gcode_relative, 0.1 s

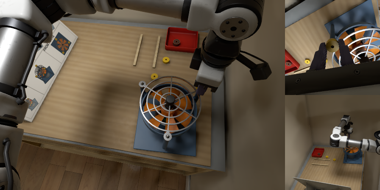R 505 -383 190, 0 -1 -100, -93 37 0, 26. Base. Camera 274 -255 605, 44 7 -90, 2 -100 -6

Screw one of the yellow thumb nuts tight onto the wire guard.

G91 G1 X-0.2 Y-0.2 Z-0.2 A0.0 B0.3 C-11.7 S0.2
